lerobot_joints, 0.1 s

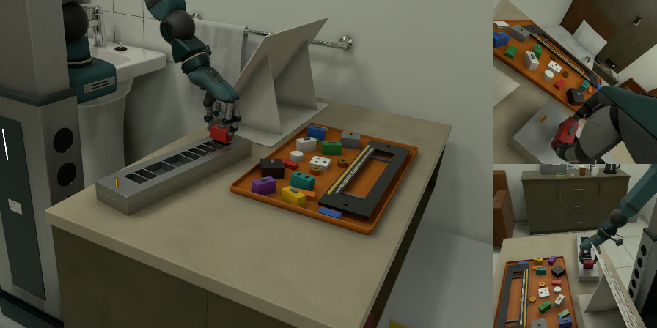R joints 95 19 127 -3 3, 32 -491 75, 3 -1 -100, -13 -99 0, 25, tips 15 18 124, 15 72 125, 6 45 63. Torso joints 559. Base. Camera -858 -1008 475, 81 41 -43, 48 -88 6
{"j1.pos": 95.2, "j2.pos": 18.6, "j3.pos": 126.8, "j4.pos": -2.6, "j5.pos": 3.1, "grip.pos": 26, "thumb_x.pos": 14.9, "thumb_y.pos": 18.0, "thumb_z.pos": 124.3, "index_x.pos": 15.0, "index_y.pos": 72.0, "index_z.pos": 125.0, "middle_x.pos": 6.3, "middle_y.pos": 44.8, "middle_z.pos": 62.9, "t1.pos": 558.9, "forward.pos": 0.0, "left.pos": 0.0, "turn_left.pos": 0.0}

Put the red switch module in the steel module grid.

{"j1.pos": 95.2, "j2.pos": 18.7, "j3.pos": 127.3, "j4.pos": -3.5, "j5.pos": 3.6, "grip.pos": 10, "thumb_x.pos": 16.3, "thumb_y.pos": 37.1, "thumb_z.pos": 120.3, "index_x.pos": 17.6, "index_y.pos": 52.3, "index_z.pos": 120.1, "middle_x.pos": 6.3, "middle_y.pos": 44.8, "middle_z.pos": 62.8, "t1.pos": 558.9, "forward.pos": 0.1, "left.pos": 0.0, "turn_left.pos": 0.0}
